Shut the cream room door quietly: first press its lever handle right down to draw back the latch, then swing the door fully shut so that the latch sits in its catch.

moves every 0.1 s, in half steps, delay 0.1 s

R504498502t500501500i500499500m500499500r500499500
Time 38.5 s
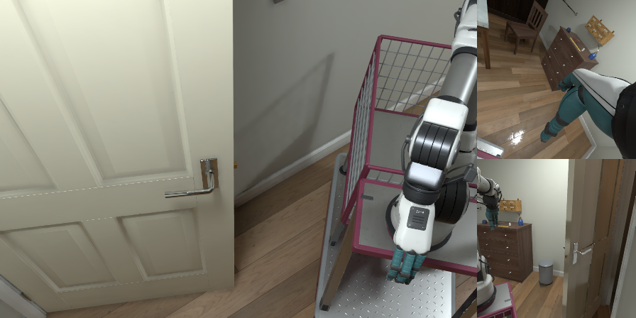C559 R587740341500600500477500403096t515488623i521606624m504606625r487607622e637689451

R489504503504498500500t500511501i500488501m500488500r500488500
R465514506513498500500i500487501
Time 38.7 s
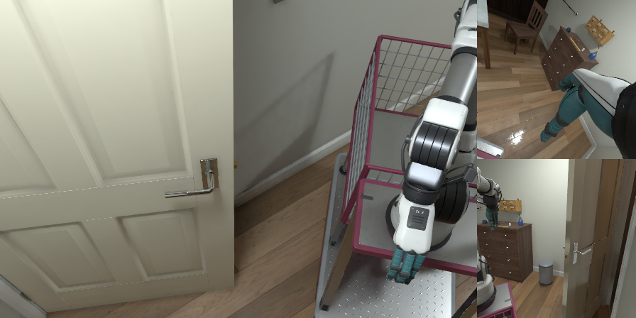C559 R587740341500600500477500403096t515489623i521604625m504606625r487606622e637689451

R436524508522496501500t500513501i500487501m500488500r500489500
R416534511531494501500t500506500i500495500m500495500
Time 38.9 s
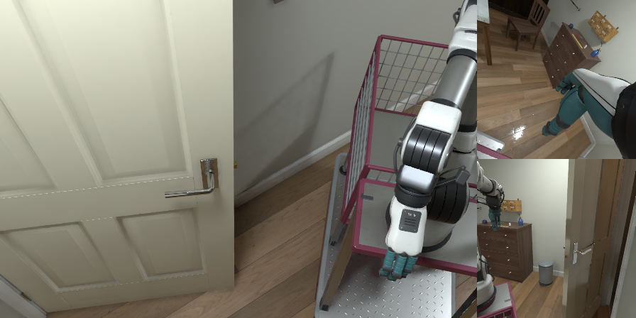C559 R582742342500600506478506403081t515498624i521594625m504595625r488596622e636687449

R404540514536492501500t500505500i500497500m500495500r500495500
R401542514538492502500t500505500i500498500m500499500
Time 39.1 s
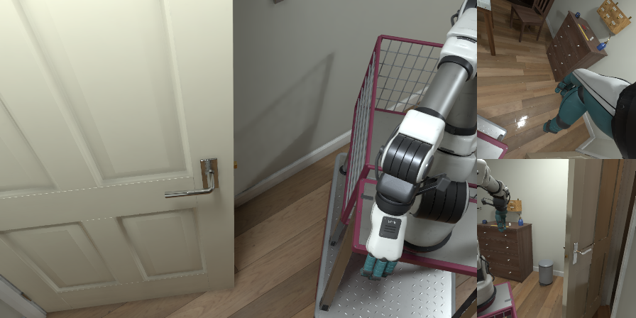C559 R575745343500599514480514403074t515502624i521590626m504592625r488593622e631682441

R403540515538492502500t500513500i500493500m500496500
R405540516539492503500t500501500i500500499m500499500
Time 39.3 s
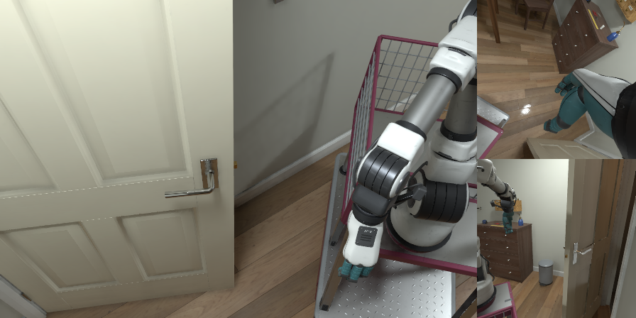C559 R565749345500596527483526405071t515504624i521589626m504591625r488591622e626676431

R409540516539492503500t500497500i500502500
R412538516539492503500i500504500
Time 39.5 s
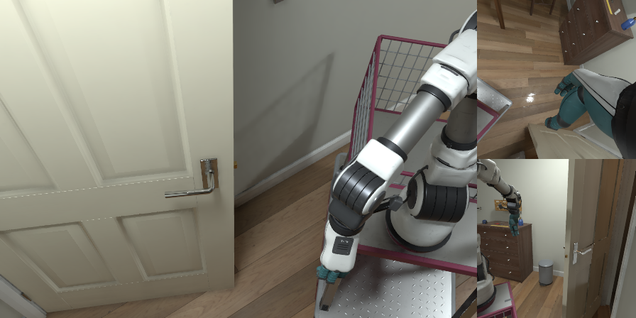C559 R552754347498590543486542410063t515509625i521587625m504589625r488590622e622671417

R410538515539492503500
R413538518538492502500
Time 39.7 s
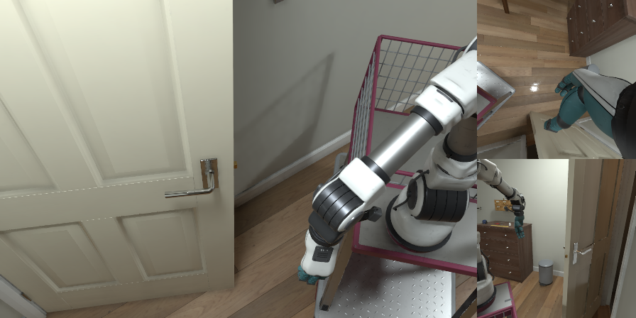C559 R545758349497586552488551415069t515506624i521589625m504589625r488590622e619668401

R416538520538492502500
R419538519539492503500
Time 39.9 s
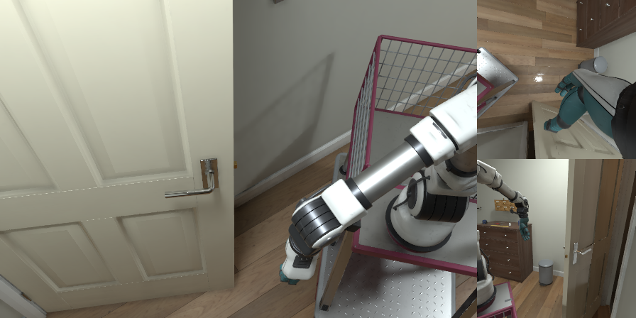C559 R534762351494576565490565424070t515505624i521589625m504589625r488590622e617668381

R421536519538492505500
R423536520538490502500
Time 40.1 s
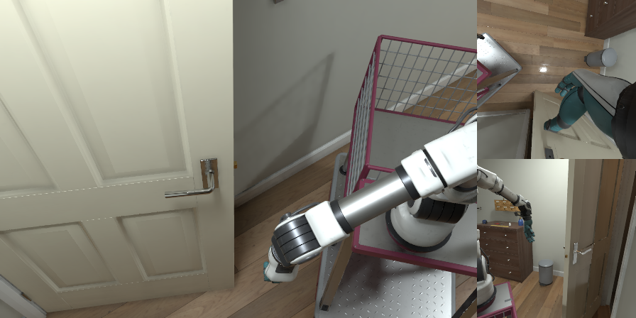C559 R525766354492566575492574434070t515505624i521589625m504589625r488590622e613671364

R425534521538490502500
R427534522538492502500
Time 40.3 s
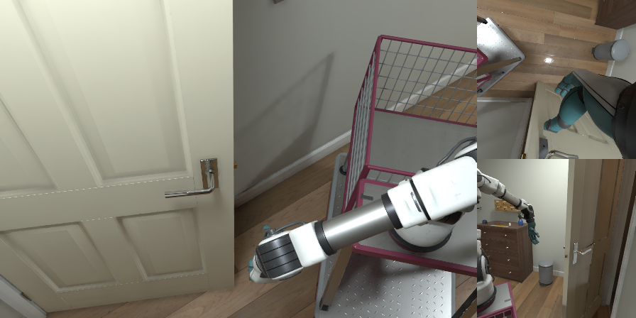C559 R519769355490558581493580441070t515505624i521589625m504589625r488590622e607676351

R431532522538492502500
R433532523538492502500
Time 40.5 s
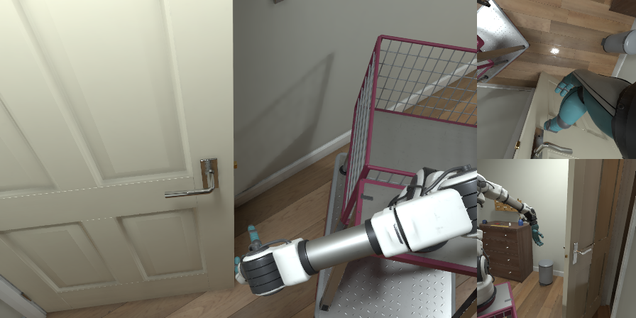C559 R509773358487544589494589455070t515505624i521589625m504589625r488590622e601683340

R435532524538490502500
R436532525539490503500
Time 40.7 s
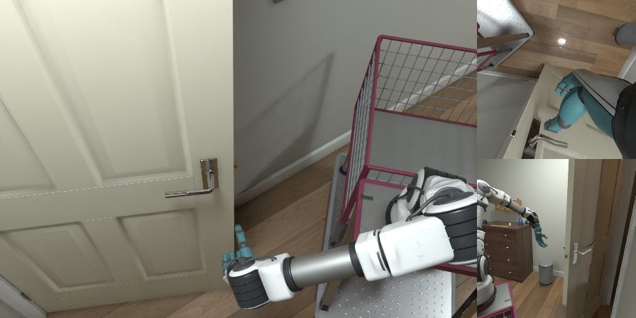C559 R502776361484532594495594467070t515505624i521589625m504589625r488590622e595689332

R440528526539492503500e453586427
R443528526538492502500e455590432
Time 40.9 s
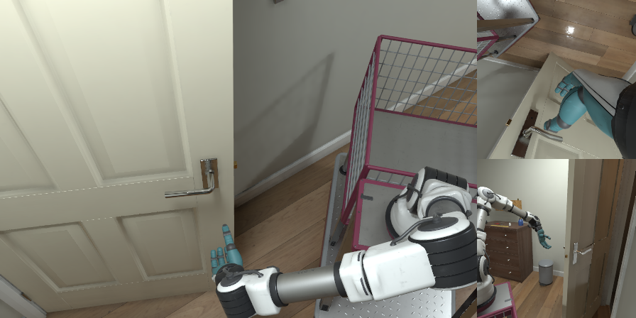C559 R495779363481518597495598480070t515505624i521589625m504589625r488590622e589698324

R444526527538490502500
R447526526538490502500
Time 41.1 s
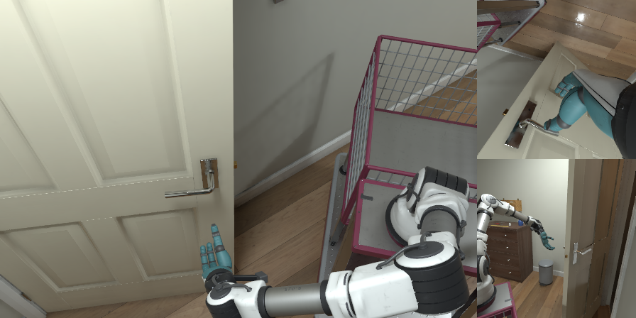C559 R489782366479506598495600493070t515505624i521589625m504589625r488590622e584707317

R453522527536492501500
R462518523529494502500
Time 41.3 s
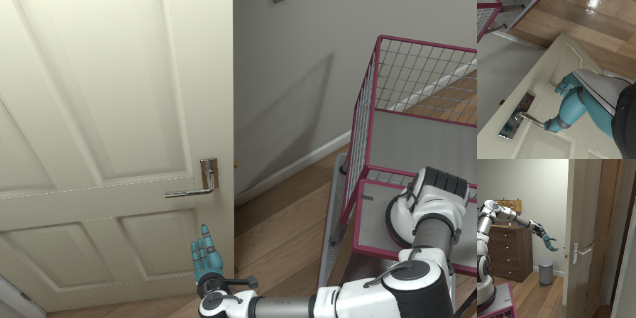C559 R483784369476492597495600507070t515505624i521589625m504589625r488590622e580716312

R474512518521494500500
R483508511515496501500
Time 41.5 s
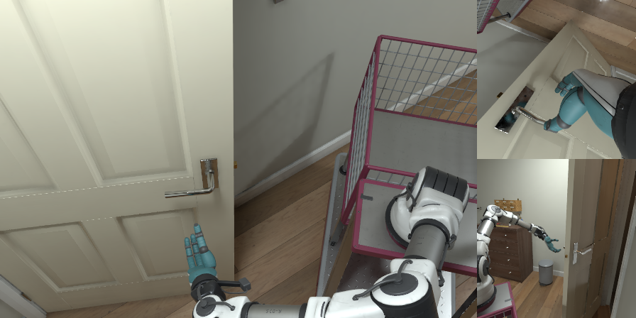C559 R479786371474483595494599516070t515505624i521589625m504589625r488590622e576723309

R491502509509498500500
hold
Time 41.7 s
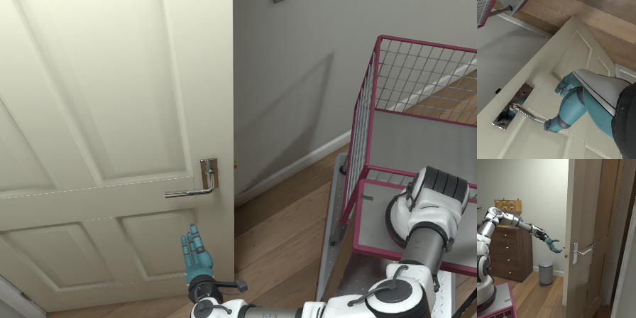C559 R477787372473479594494598521070t515505624i521589625m504589625r488590622e575728308

hold
hold
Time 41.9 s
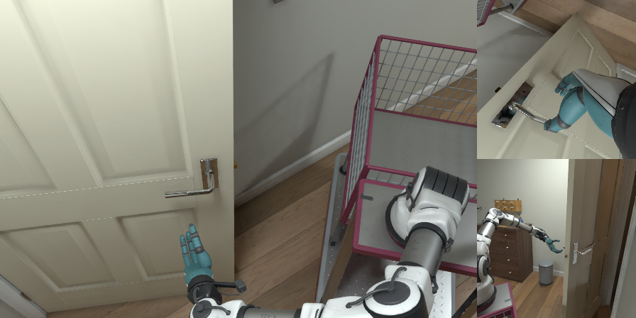C559 R477787372473478594494598521070t515505624i521589625m504589625r488590622e574729307

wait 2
R503494504
R504492505
hold
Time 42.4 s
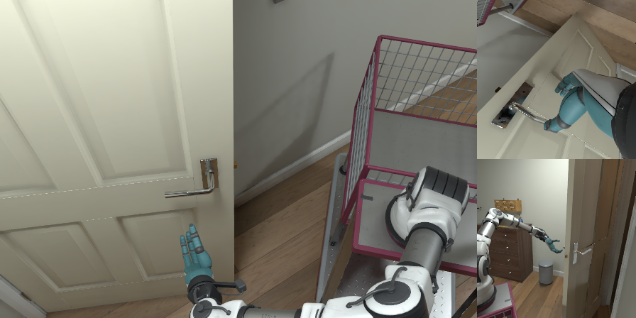C559 R477787372473478594494598521070t515505624i521589625m504589625r488590622e574729307

hold
hold
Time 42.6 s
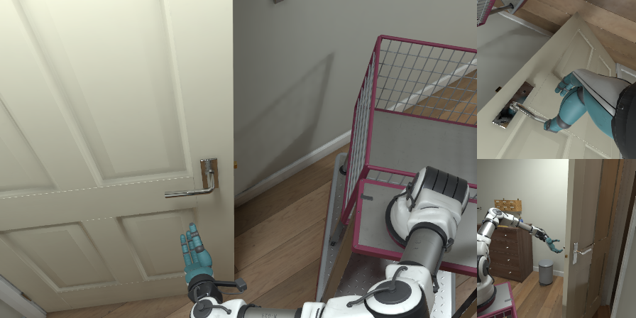C559 R477786372473478594494598521070t515505624i521589625m504589625r488590622e574728307

R496488520t500505500i500495500m500495500r500495500
R487480541
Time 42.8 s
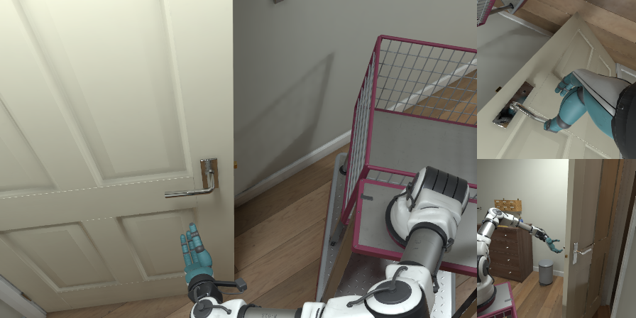C559 R477786372473478594494598521070t515505624i521589625m504589625r488590622e574728307

R479472564i500495500m500495500r500495500
R476470573500502500500t500504500i500495500m500495500r500495500
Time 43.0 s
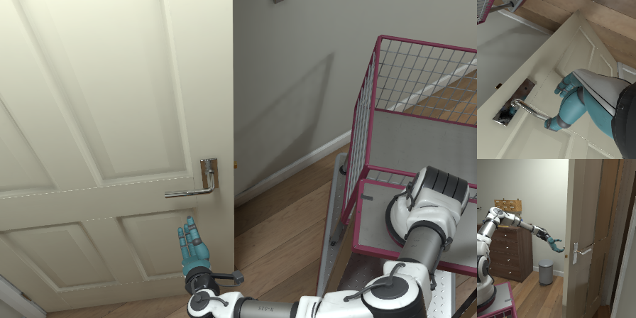C559 R476785376473478594494598521063t515508624i521586625m504586625r488586622e573727309

R476470582t500504500i500495500m500495500r500495500
R478474582t500504500i500495500m500495500r500495500e469494528
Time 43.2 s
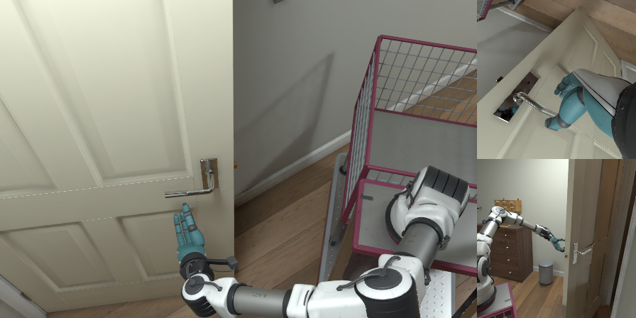C559 R473782383473478594494598521059t515510624i521583625m504583625r488584622e570726312

R481476572t500504500i500495500m500495500r500495500
R486480559t500504500i500495500m500495500r500495500
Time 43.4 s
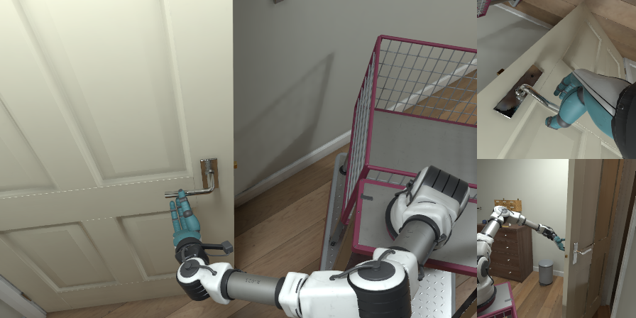C559 R470779394474478594495598522052t515513624i521579625m504579625r488580622e567725315

R490486543t500504500i500495500m500495500r500495500
R494490531t500504500i500495500m500495500r500495500
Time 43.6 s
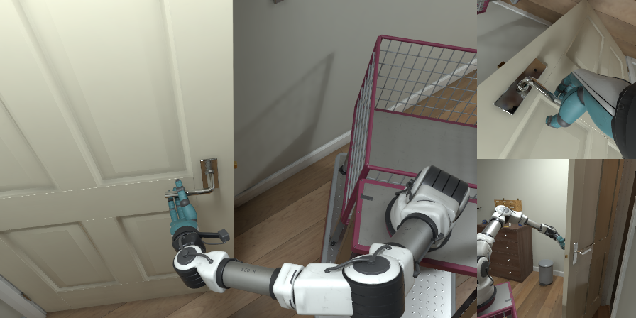C559 R468777399474478594495598521046t515515624i521576625m504576625r488577622e564724318

R498492517t500504500i500495500m500495500r500495500
Rt500504500i500495500m500495500r500495500
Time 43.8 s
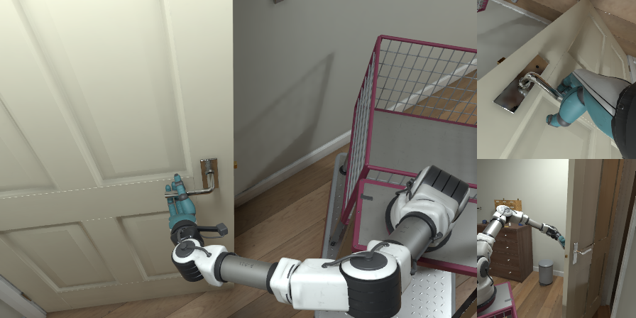C559 R468777402474478594495598521041t515517624i521573625m504573625r488574622e563724319

R502496501t500505500i500495500m500495500r500495500
Rt500505500i500495500m500495500r500495500
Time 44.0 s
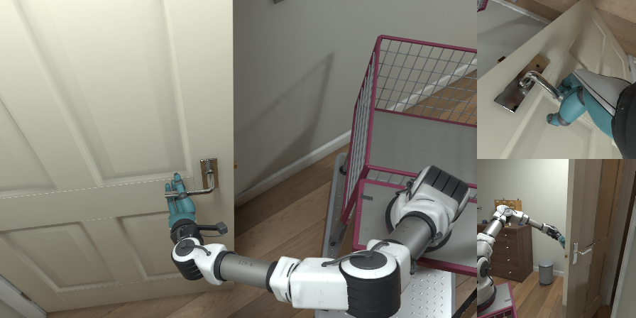C559 R467777402474478594495598521035t515520625i521570625m504570625r488571622e563723320

R504498502t500505500i500495500m500495500r500495500
Rt500505500i500495500m500495500r500495500
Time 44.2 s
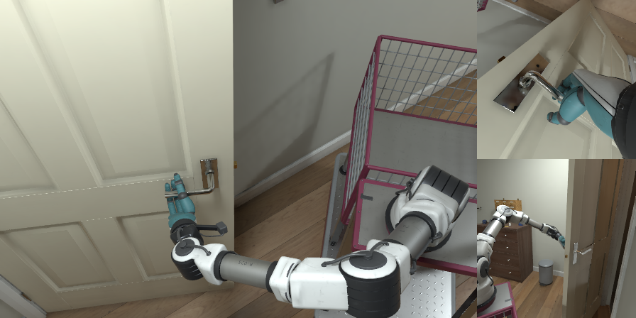C559 R467777402474478594495598521029t515523625i521567626m504567625r488567622e563723320

R504500502501500498500t500505500i500494500m500495500r500495500
R502506501500500491500t500505500i500494500m500495500r500495500
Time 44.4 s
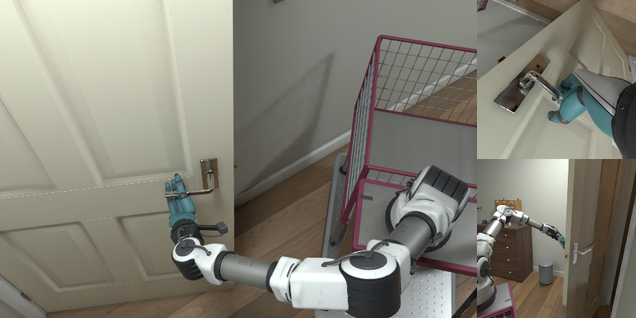C559 R468777402474478594495598521025t515525625i521565626m504565625r488565622e563723319

R502514501502500483500t500505500i500494500m500495500r500495500
R505522503503500474500t500505500i500494500m500495500r500495500
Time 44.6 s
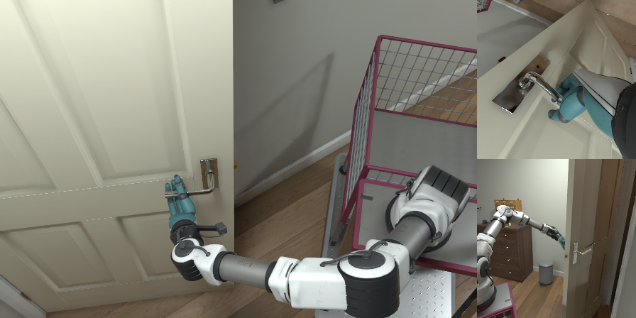C559 R467778402473479594499598522017t515529625i521560626m504561626r488561622e562724320

R507528504504500468500t500505500i500494500m500495500r500495500
R510530503504500468500t500501500i500494500m500495500r500495500
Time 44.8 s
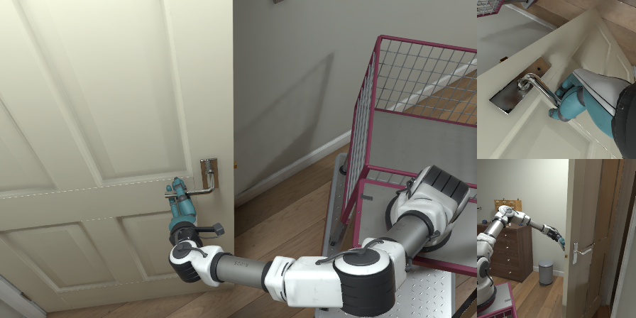C559 R468781402471480593508597523012t515530625i521557626m504558626r488558622e560724321

R512532502504500468500i500495500m500494500r500495500
R517530502504500468500t500504499i500498499m500499499r500493500
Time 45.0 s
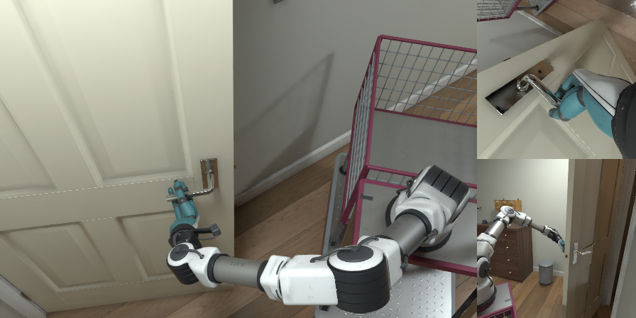C559 R468783402469482593517595524009t515531625i521554626m504555626r488556622e558725323

R519528503503500465500t501517495i499493496m500498498
R520528504503500465500t504531488i499485492m500495496
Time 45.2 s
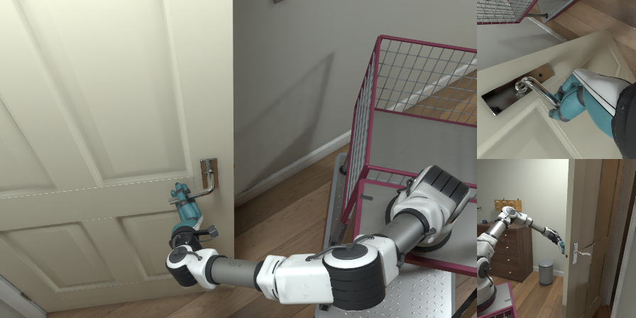C559 R470788402466485593531592526007t514530625i521551626m504553625r488551622e556725324

R521526503503500470500t506541480i498481488m501491495
R521520503504500475500t506534481
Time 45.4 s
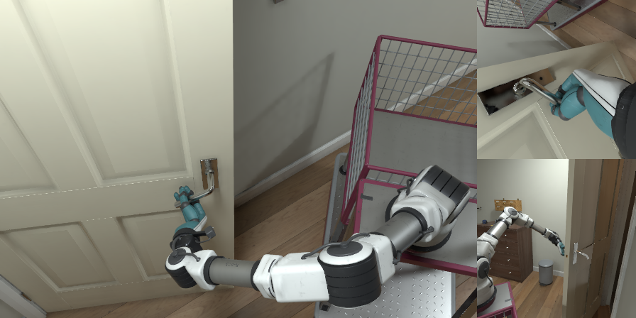C559 R471791402465489593542587527000t514541622i522546623m504550623r488549622e555726325

R517514502504500480500i496484492m500493497r501494497
R517514502t507531483i497485492
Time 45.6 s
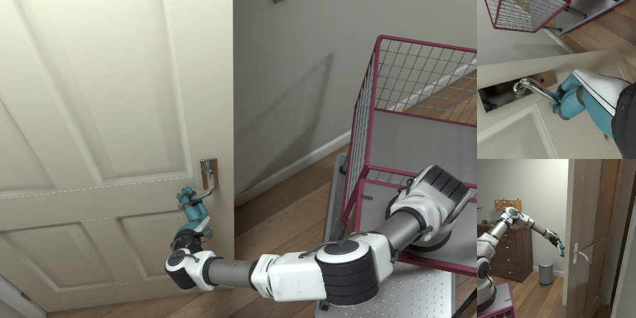C559 R472792402464491593549583528000t513541621i521545622m505549622r488549622e554726326

Rm500494497
Rt508533482i498485491
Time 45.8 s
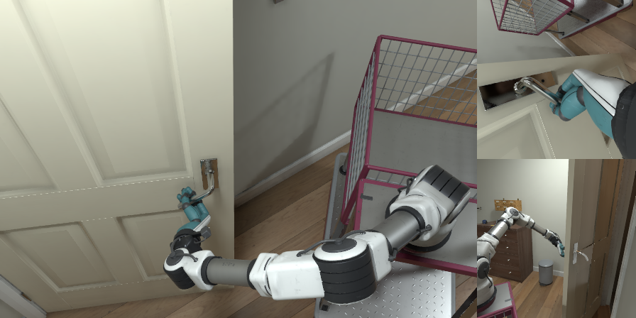C559 R472792403464492593552581527000t512540622i521544623m504547622r488544619e553727327

hold
R512510502
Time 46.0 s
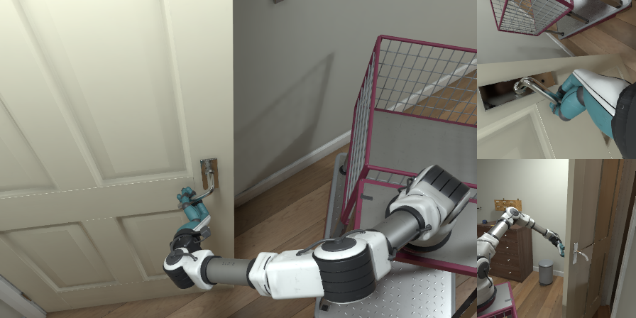C559 R472792403464492593552581527000t512539622i521544622m505547622r489544619e553726328

R512510516504496500500
R510510533504492500500e503510490
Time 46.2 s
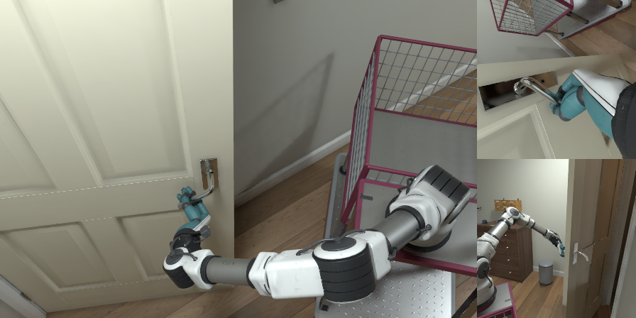C559 R472792403464493593552581526000t512539622i520544622m505547622r489544619e553726328

R509510555504488502500e500506496
R505510574504486502500e496504503
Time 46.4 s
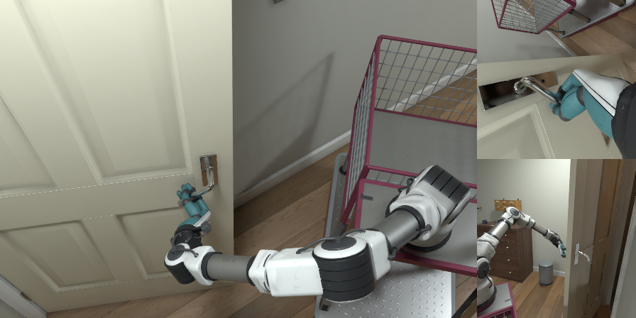C559 R472792407462492592552581528000t512539622i520544622m505547622r489544619e552726328

R501510594504482502500e489504512
R498510608504480502500e481508517
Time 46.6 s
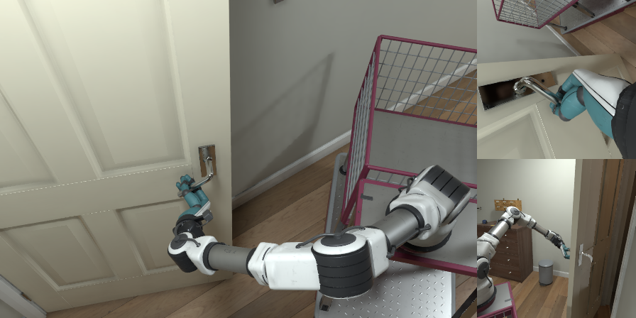C559 R471792414458492590550581530000t512540621i520544622m505547622r489544619e552725329

R493510613502478501500e478512520
R488510614502478501500
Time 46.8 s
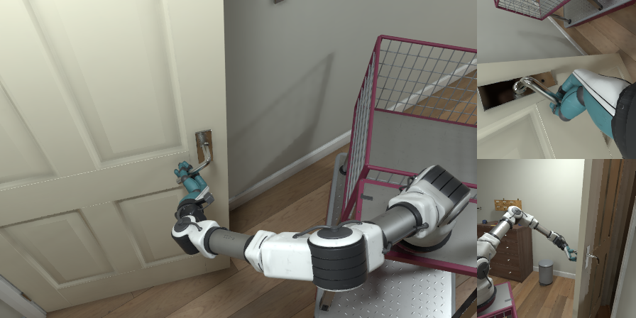C559 R469792425452492588548581533000t512540621i520544622m505547622r489544619e550725333

R484510612504478500500
R482508613504476502500
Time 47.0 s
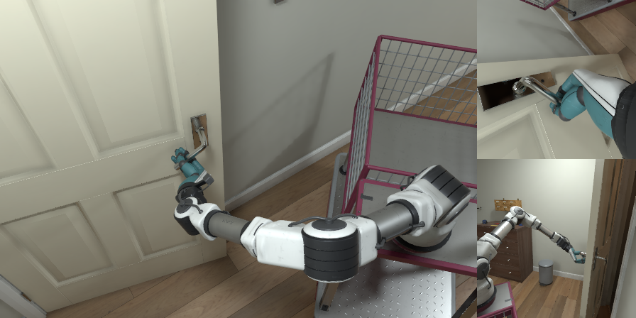C559 R466792436447493584546581536000t512540621i520544622m505547622r489544619e547725337

R478508611504476502500
R477508606504478502500
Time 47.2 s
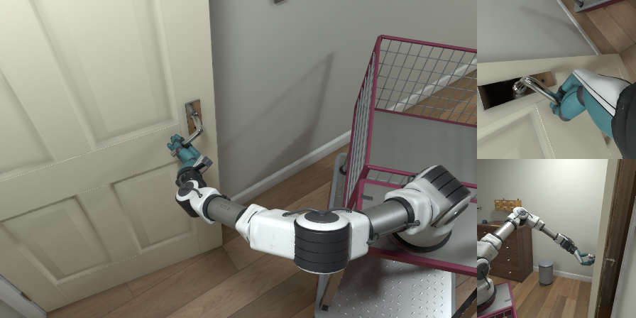C559 R462792447440493580543581539000t512540621i520544622m505547622r489544619e543726341

R478510595504480502500
R483510582504482502500
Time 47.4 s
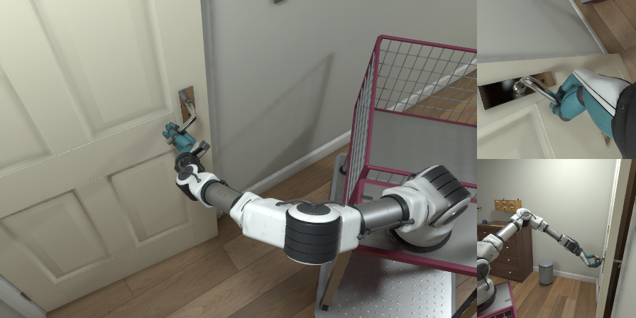C559 R458792456435493576541581542000t512540621i520544622m505547622r489544619e540728346

R487510566504486502500
R493510551502490501500
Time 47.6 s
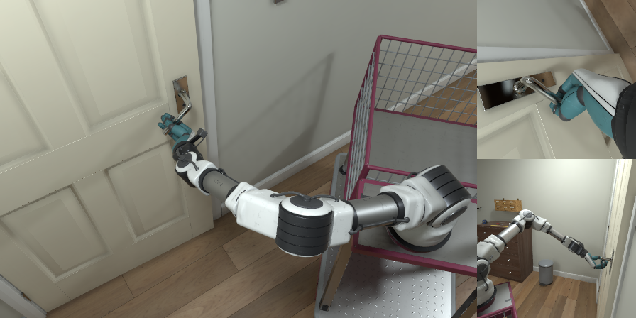C559 R455792464432492573538581545000t512540621i520544622m505547622r489544619e536730351

R499510540501490503500
R501510532503492504500
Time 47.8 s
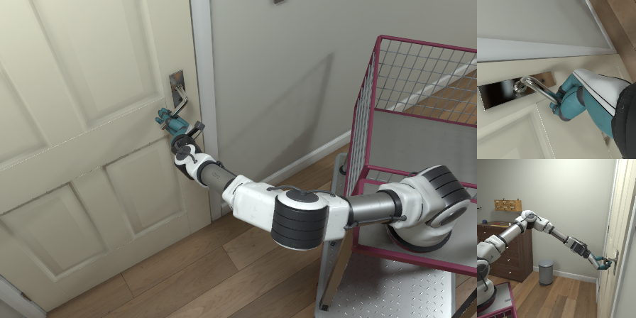C559 R453792468430493571538581545000t512540621i520544622m505547622r489544619e534730355

R504510527504494502500
R505510523504494502500
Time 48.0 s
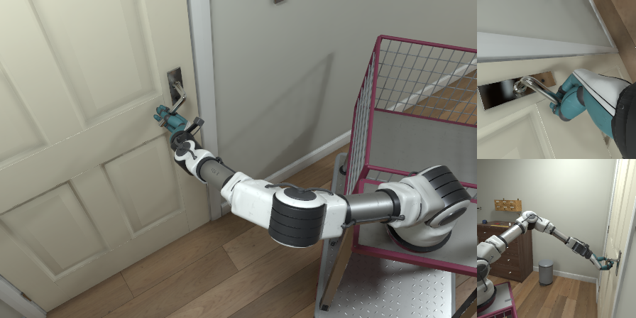C559 R451792470429493570536581546000t512540621i520544622m505548622r489544619e533731357

R506510522
R507510520
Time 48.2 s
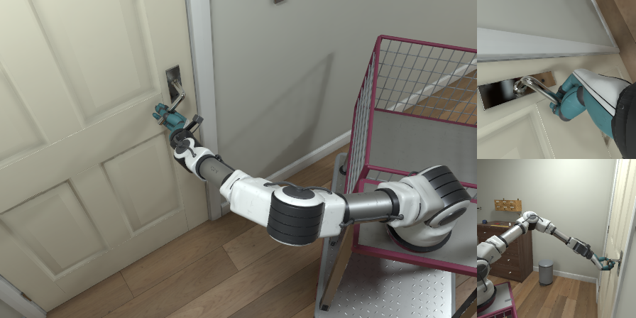C559 R450792471427493568536581547000t512540621i520544622m505548622r489544619e533732358

hold
hold
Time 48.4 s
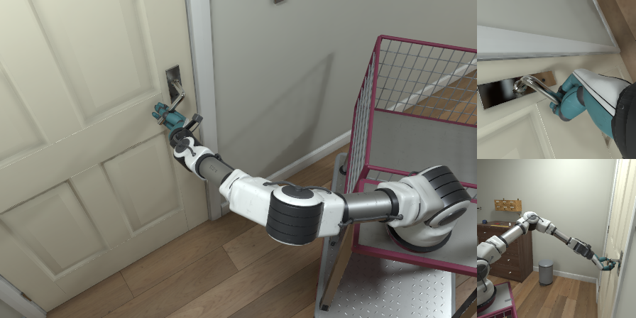C559 R450793472427493568536581547000t512540621i520544622m505548622r489544619e532733359

hold
R509502509497498510500t508530486i499488493m500497498r500502501
R502494505492498519500t505509499i500509503m499512504r498514505
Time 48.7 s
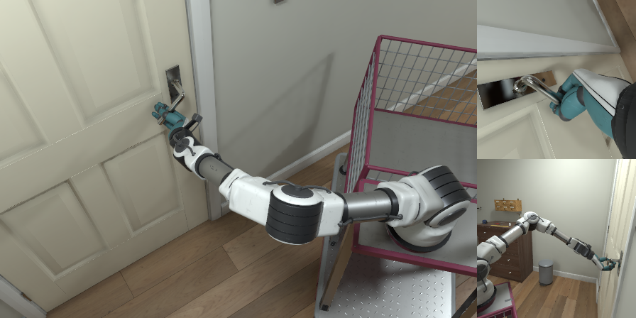C559 R450793472427493568536581547000t512540621i520544622m505548622r489544619e532733359

R497484501487498527500t503474506i502536507m499537506r497544507
R493474496485496533500t503450503i502556502m499550503r497554503
